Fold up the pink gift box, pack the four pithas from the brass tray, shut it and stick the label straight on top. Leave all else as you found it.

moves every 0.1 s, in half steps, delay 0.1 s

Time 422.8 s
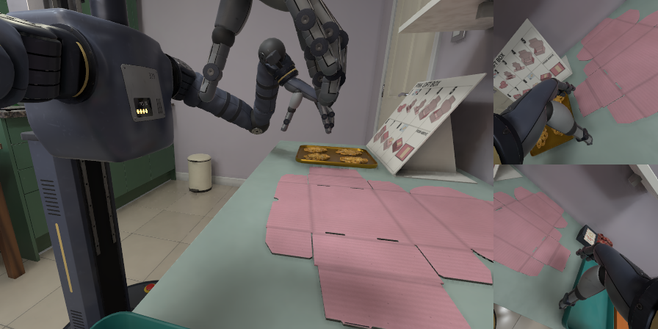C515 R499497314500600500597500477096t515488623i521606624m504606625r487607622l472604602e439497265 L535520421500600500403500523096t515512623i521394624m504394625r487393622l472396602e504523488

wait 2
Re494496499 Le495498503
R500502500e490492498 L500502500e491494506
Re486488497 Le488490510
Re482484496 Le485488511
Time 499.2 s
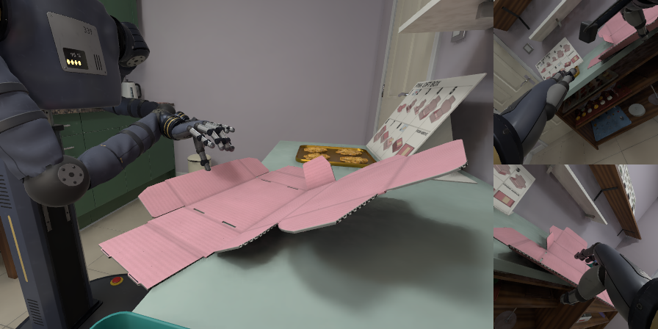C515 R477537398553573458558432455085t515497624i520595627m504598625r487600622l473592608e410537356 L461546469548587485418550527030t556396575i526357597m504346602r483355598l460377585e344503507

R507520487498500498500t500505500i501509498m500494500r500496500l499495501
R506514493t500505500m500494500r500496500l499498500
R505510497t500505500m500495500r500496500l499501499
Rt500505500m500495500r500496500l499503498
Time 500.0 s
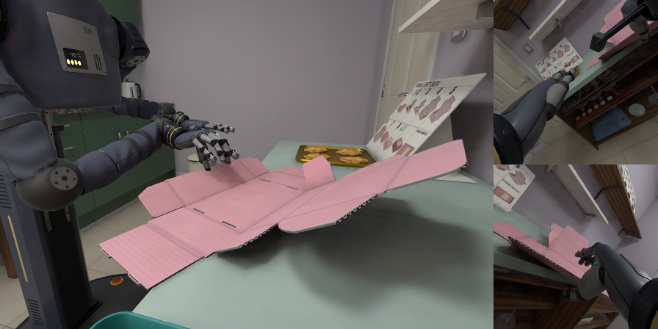C515 R479541396554572457557431456069t515509624i521600626m504585625r488590622l473584611e408538353 L461546469548587485418550527030t556396575i526357597m504346602r483355598l460377585e344503507

Rt500504500m500495500r500495500
Rt500504500m499495500r500495500
Rt500504500m499495500r500495500
Rt500503500m500495500r500495500
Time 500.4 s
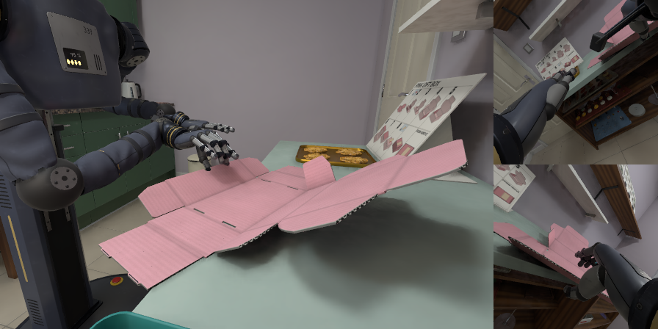C515 R479541396554572457557431456061t515513624i521599626m504579625r488584622l472590609e409538353 L461546469548587485418550527030t556396575i526357597m504346602r483355598l460377585e344503507

Rt500503500m500495500r500495500
Rt500503500m500495500r500495500
Rt500503500m500496500r500495500
Rt500503500m500496500r500495500
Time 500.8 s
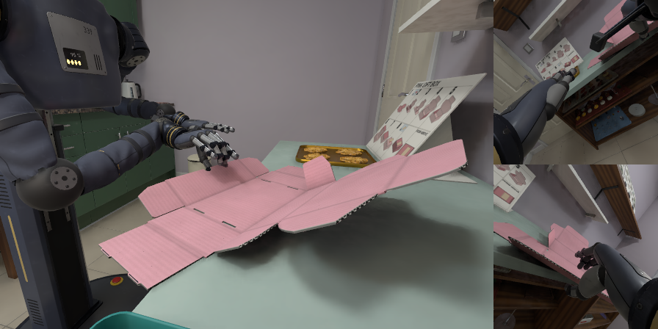C515 R479541396554572457557431456054t515517624i521599626m504573625r488578622l472590609e409538353 L461546469548587485418550527030t556396575i526357597m504346602r483355598l460377585e344503507

Rt500503500m500496500r500495500
Rt500503500m500496500r500495500
Rt500503500m500496500r500494500
Rt500503500m500496500r500494500
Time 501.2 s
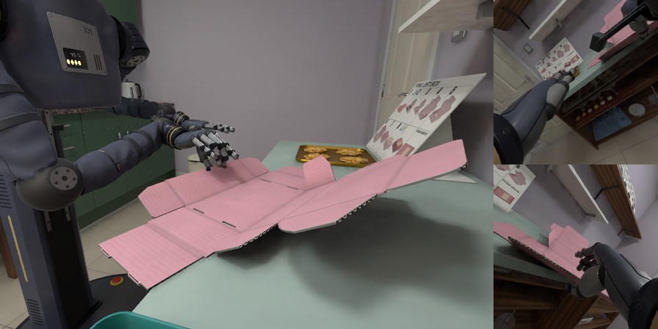C515 R479541396554572457557431456049t515520624i521599626m504568625r488572622l472590609e409538353 L461546469548587485418550527030t556396575i526357597m504346602r483355598l460377585e344503507

Rt500503500m500496500r500494500
Rt500503500m500496500r500494500
Rt500503500m500496500r500494500
Rt500503500m500495500r500494500
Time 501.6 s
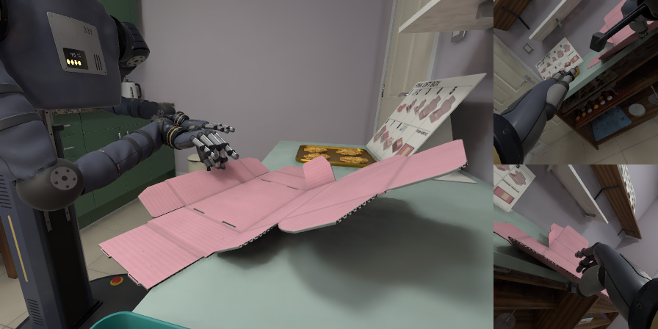C515 R479541396554572457557431456043t515523624i521599626m504563625r488564622l472590609e409538353 L461546469548587485418550527030t556396575i526357597m504346602r483355598l460377585e344503507

Rt500503500m500495500r500494500
Rt500503500m500495500r500494500
Rt500503500m500495500r500494500
Rt500504500m500495500r500494500
